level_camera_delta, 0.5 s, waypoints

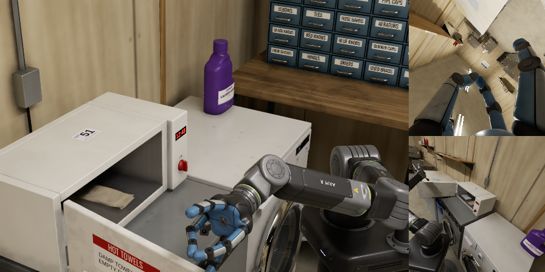R -1 650 852, -55 14 -82, 83 -2 -56, 0, tips 0 -5 146, 90 0 145, 0 5 146, -91 0 145. Camera 1845, 1 44 90, 100 -2 0

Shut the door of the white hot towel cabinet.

R527502546504500498501t500515490i500500500m500477485r501500500
